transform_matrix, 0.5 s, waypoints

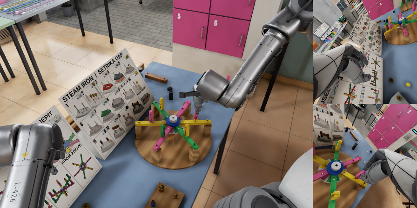R 550 9 165, 3 -3 -100, 87 -49 4, 0, tips 17 39 134, 17 61 135, 7 49 68, -11 46 60. L 484 533 244, 0 0 -100, -92 40 0, 32, tips 15 -27 134, 25 -75 135, 7 -75 135, -11 -44 71. Base. Camera -8 464 804, 68 -34 -66, -46 -89 -2
right matrix: 0.495 0.868 0.030 0.550 0.869 -0.494 -0.030 0.009 -0.011 0.041 -0.999 0.165; gripper: 0.000; thumb: 0.017 0.039 0.134; index: 0.017 0.061 0.135; middle: 0.007 0.049 0.068; ring: -0.011 0.046 0.060
left matrix: -0.400 -0.916 0.002 0.484 -0.916 0.400 0.000 0.533 0.000 -0.002 -1.000 0.244; gripper: 0.032; thumb: 0.015 -0.027 0.134; index: 0.025 -0.075 0.135; middle: 0.007 -0.075 0.135; ring: -0.011 -0.044 0.071
base: 0.000 0.000 0.000

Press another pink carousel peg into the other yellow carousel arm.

right matrix: 0.492 0.870 0.034 0.550 0.871 -0.491 -0.025 0.009 -0.005 0.041 -0.999 0.163; thumb: 0.019 0.066 0.122; index: 0.022 0.034 0.122
left matrix: -0.398 -0.917 0.000 0.483 -0.917 0.398 -0.005 0.533 0.004 -0.002 -1.000 0.244; gripper: 0.033; thumb: 0.014 -0.026 0.134; index: 0.025 -0.074 0.135; middle: 0.007 -0.076 0.135
base: -0.001 -0.001 0.000
